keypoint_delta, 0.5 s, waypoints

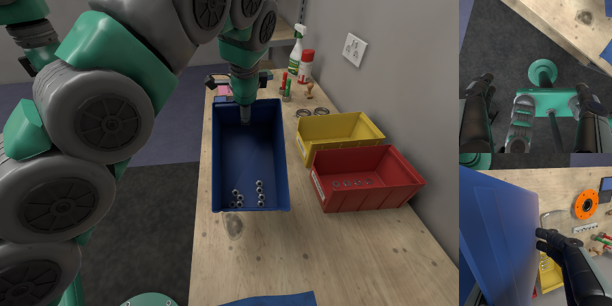R 16 307 443, 0 96 29, 2 -29 96, 0, tips 0 -7 145, 12 7 146, -12 7 146. L -327 233 379, 0 100 0, 54 0 -84, 126, tips 0 75 145, 12 -74 147, -12 -74 147. Camera 1484, -5 70 71, 100 8 0

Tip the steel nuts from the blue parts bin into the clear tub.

R504490506501499509502494516t500530479i500477487m500477487 L500500500
